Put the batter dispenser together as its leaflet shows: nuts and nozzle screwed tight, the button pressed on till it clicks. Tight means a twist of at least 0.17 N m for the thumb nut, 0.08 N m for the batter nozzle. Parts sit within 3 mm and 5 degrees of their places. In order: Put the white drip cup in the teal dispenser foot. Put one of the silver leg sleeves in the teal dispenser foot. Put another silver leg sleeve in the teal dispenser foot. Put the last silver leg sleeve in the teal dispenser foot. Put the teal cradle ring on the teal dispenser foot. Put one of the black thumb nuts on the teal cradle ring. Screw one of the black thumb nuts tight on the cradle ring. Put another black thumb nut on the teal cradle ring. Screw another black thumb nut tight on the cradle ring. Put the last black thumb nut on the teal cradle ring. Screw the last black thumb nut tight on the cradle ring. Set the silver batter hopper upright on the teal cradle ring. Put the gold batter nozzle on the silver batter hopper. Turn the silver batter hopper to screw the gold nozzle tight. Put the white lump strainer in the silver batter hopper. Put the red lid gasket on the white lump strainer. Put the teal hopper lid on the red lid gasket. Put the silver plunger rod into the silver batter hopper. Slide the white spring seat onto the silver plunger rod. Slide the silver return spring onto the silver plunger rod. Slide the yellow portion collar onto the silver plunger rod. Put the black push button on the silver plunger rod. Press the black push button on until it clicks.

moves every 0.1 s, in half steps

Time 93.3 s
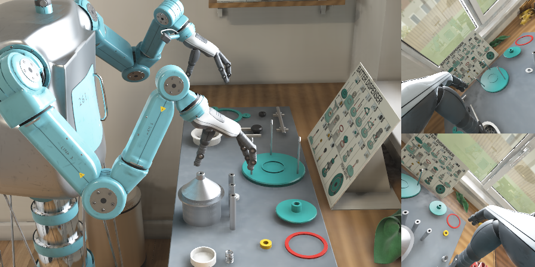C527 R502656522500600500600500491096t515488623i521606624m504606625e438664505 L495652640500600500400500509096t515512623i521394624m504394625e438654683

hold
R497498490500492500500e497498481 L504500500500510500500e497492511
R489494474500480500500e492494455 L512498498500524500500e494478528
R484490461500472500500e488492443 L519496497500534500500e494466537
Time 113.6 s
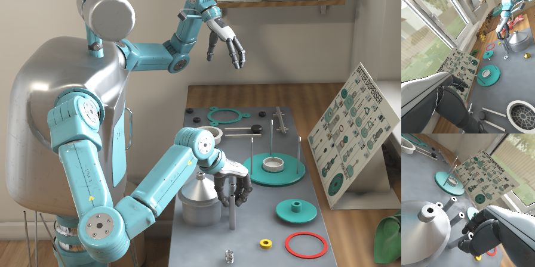C527 R507695541500600500588500547012t516532624i521560625m504559625e439674481 L509650673501600499426501567096t515512623i521394624m504394625e467661721

Rt499504500i500495500m500495500
Rt499499500i500495500m500500499
Ri500495500m500501500
R500498500i500494500
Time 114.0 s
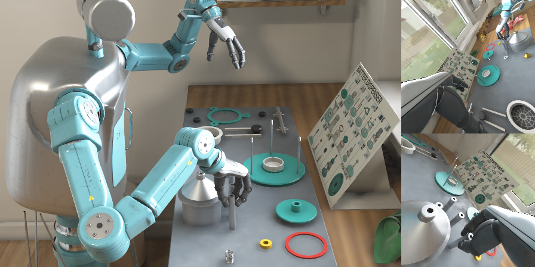C527 R507694541500600500588500547010t515531625i521555626m504558625e439674481 L509650673501600499426501567096t515512623i521394624m504394625e467661721

R500492500t501506499i500499499m500497500
R500484500t501508499m500497499
R500474500i499500499m500497499
R502464499t499504499m500496498
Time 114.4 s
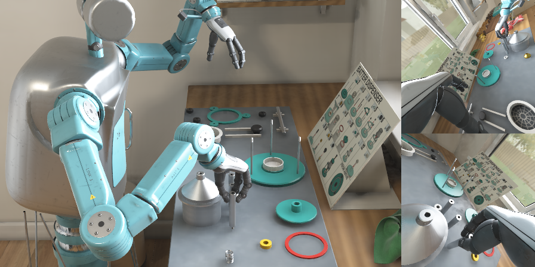C527 R507690540500600500589500547006t516535624i521554625m504558626e441673481 L509650673501600499426501567096t515512623i521394624m504394625e467661721

R500460500
R500464500
R500480500
R500494500
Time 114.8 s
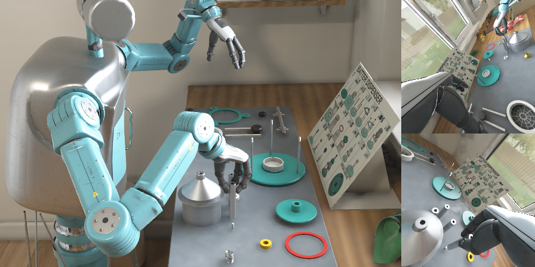C527 R507685540500600500588500547006t516534624i521553625m504558626e444671482 L509650673501600499426501567096t515512623i521394624m504394625e467661721

hold
hold
R501472502
R503442501
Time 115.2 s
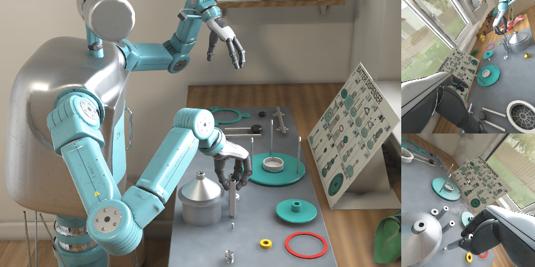C527 R508681541500600500588500547006t516534624i521553625m504558626e445670482 L509650673501600500426501567096t515512623i521394624m504394625e467661721

R501416502
R501406506
R506404524e568450523
R510414545498500501500e571432524
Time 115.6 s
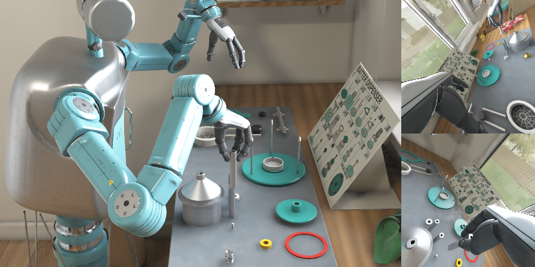C527 R508661544500600500588500547006t516534624i521553625m504558626e457662485 L509650673501600500426501567096t515512623i521394624m504394625e467661721

R519442571e572434534
R527472590e570448547
R529492602499500498500e568468561
R528500605
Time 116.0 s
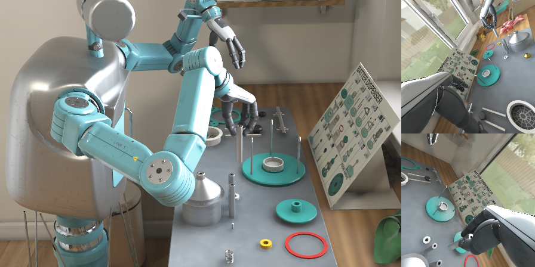C527 R514656563499600498589501546006t516534624i521553625m504558626e472650495 L509650673501600500426501567096t515512623i521394624m504394625e467661721

R529502602
R531502601t498504499
R531500601
R529498602i500499499
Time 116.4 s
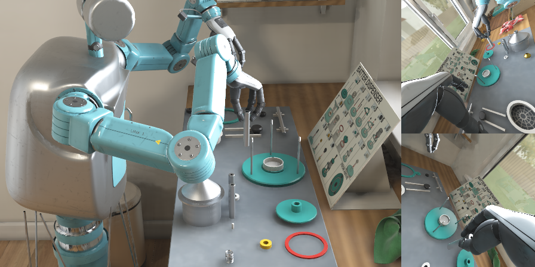C527 R520656585499600498589502546006t515534624i521553625m504558626e484648513 L509650673500600500426501567096t515512623i521394624m504394625e467661721

R528500601499500498500
R526502593
R519512567
R512522539
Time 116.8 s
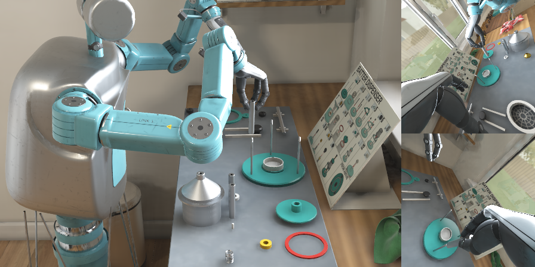C527 R525657602500600497589502546006t515534624i521552624m504558626e490645529 L509650673501600500426501567096t515512623i521394624m504394625e467661721

R506520515
hold
R500500500
hold
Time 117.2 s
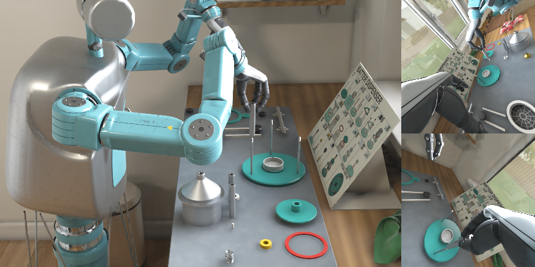C527 R525659603500600498589501546006t515534624i521552624m504558626e490646530 L509650673501600499426501567096t515512623i521394624m504394625e467661721

hold
R500506500498500501500
R499516503494500501500
R499530503
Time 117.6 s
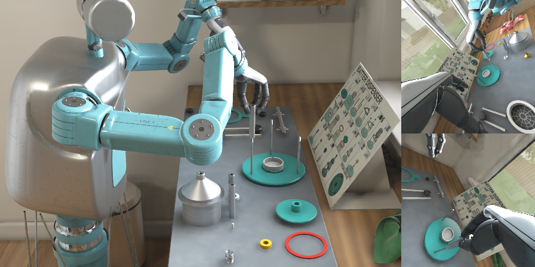C527 R525662603500600495589503546006t515534624i521552624m504558626e490647531 L509650673501600499426501567096t515512623i521394624m504394625e467661721

R501540502
R502554499
R501566497
R499572498e489536483
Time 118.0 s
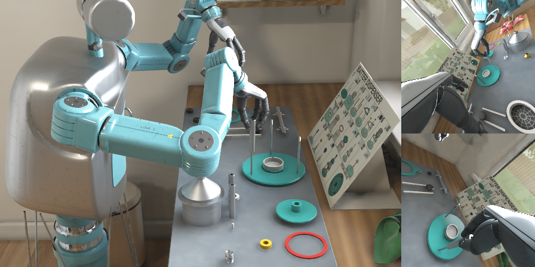C527 R525674603499600495589503546006t515534624i521552624m504558626e489653529 L509650673501600499426501567096t515512623i521394624m504394625e467661721

R499570498
R499566498
R499562498
R501548497
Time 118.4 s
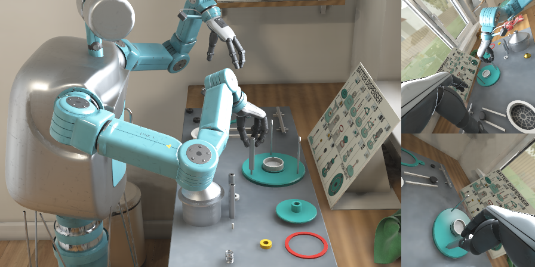C527 R525687603499600495589503546006t515534624i521552624m504558626e486661527 L509650673501600499426501567096t515512623i521394624m504394625e467661721

R501532497
R501516497i500501501
hold
hold
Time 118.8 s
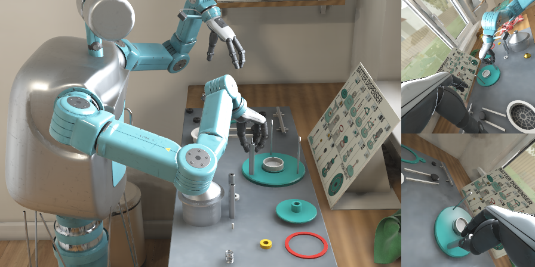C527 R525690603500600495589503546006t515534624i521553625m504558626e485663526 L509650673501600499426501567096t515512623i521394624m504394625e467661721

hold
Rt499502499m500498499
Rt499500500m500499500
Rt500499500i500501500m500501500
Rt500498500i500502500m500502500
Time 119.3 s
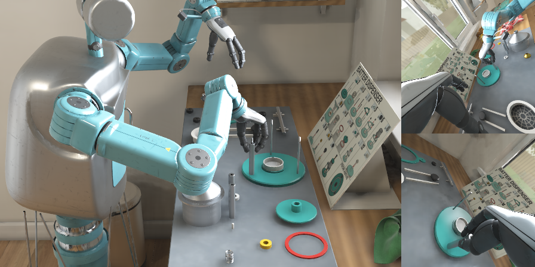C527 R525690602500600495589503546008t515533624i521554625m504558626e485663526 L509650673501600499426501567096t515512623i521394624m504394625e467661721

R500502500t500498500i500503500m500503500
Rt500497500i500504500m500503500
R500500500t499491500i500513500m500508500
Rt500491500i500514500m500510500
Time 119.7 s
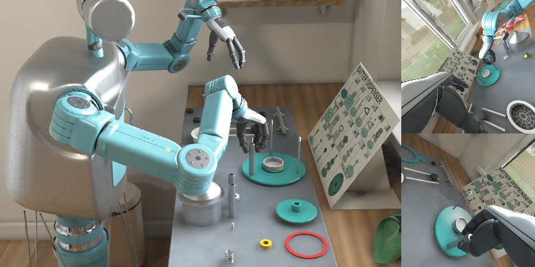C527 R525691602500600495589503546016t515529625i521559625m503562626e485663526 L509650673501600499426501567096t515512623i521394624m504394625e467661721

Rt500494500
Rt500498500m501504500
hold
hold
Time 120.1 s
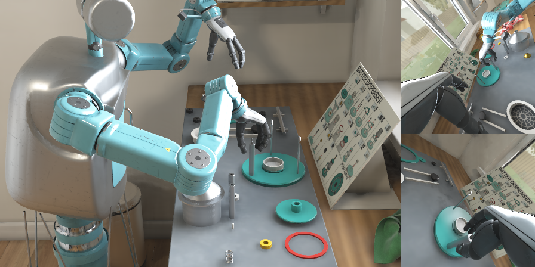C527 R525690602500600495589503546032t515523625i521570625m504570626e485663526 L509650673501600499426501567096t515512623i521394624m504394625e467661721

R500490500
R500472500
R500448500
R499428498
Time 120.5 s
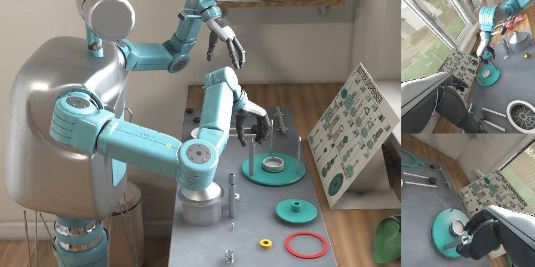C527 R525683602500600495589503546032t515523625i521570625m504570626e486660527 L509650673501600499426501567096t515512623i521394624m504394625e467661721

R492428484500510500500
R482446462500524500500
R475466443502532499500e496482466
R472478433503536501500e492474450
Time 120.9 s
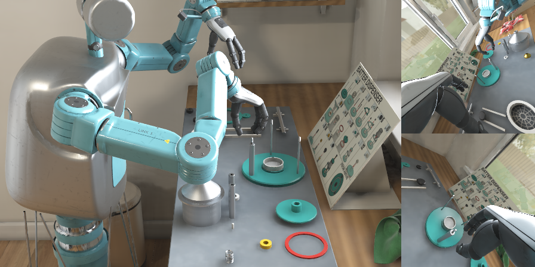C527 R521672594500600496595501530032t515523625i521570625m504570626e487655523 L509650673501600499426501567096t515512623i521394624m504394625e467661721

R470488430503538501500e488464443
R470496430502538499500e482458440
R469504433502536499500e479458443
R469514437501536502500e478462449
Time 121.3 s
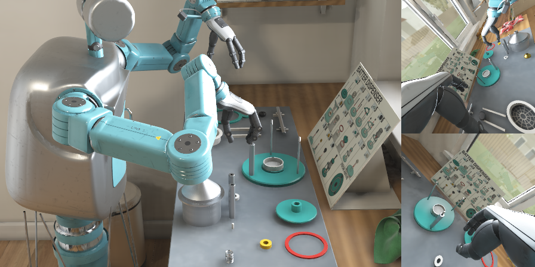C527 R514672579500600499600500503032t515523625i521570625m504570626e484647511 L509650673501600499426501567096t515512623i521394624m504394625e467661721

R473528444501538502500e479470457
R475540448502538499500e479474464
R478544453502534499500e482482469
R483540459502530499500e485486476
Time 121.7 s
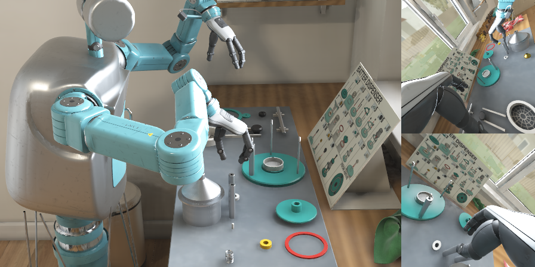C527 R509680568500600500597500477032t515523625i521570625m504570626e479641502 L509650673501600499426501567096t515512623i521394624m504394625e467661721

R488530473500522500500e491492487
R493514488e496496497
R498504496
hold
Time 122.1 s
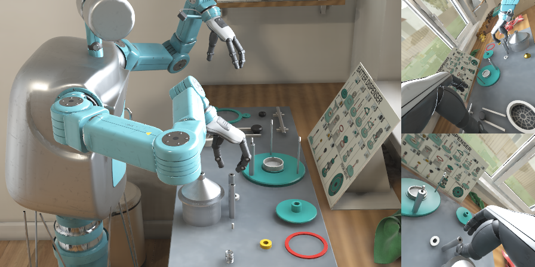C527 R508683566500600500596500470032t515523625i521570625m504570626e478640500 L509650673501600499426501567096t515512623i521394624m504394625e467661721

hold
R500516500e499496498
R501534497e497494495
R501540497e498502496
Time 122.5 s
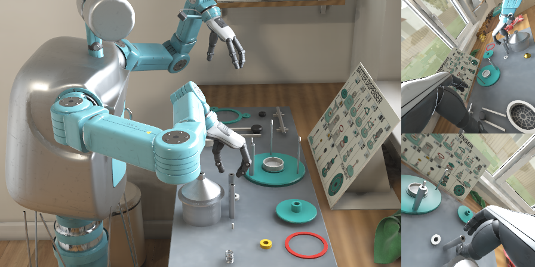C527 R508688565500600500596500471032t515523625i521570625m504570626e477640500 L509650673501600499426501567096t515512623i521394624m504394625e467661721

R502536499
R500532500
R498528501
R498518501
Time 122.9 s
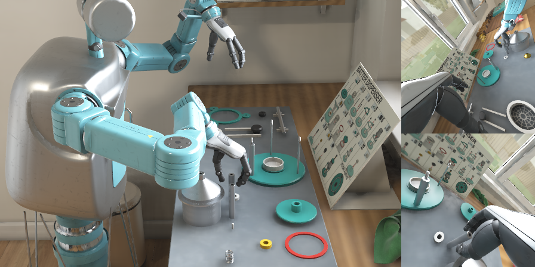C527 R508694565500600500596500471032t515523625i521570625m504570626e477643500 L509650673501600499426501567096t515512623i521394624m504394625e467661721

hold
hold
Rt500504500i500498500m500496499
Rt500507500i500496500m500494499
hold
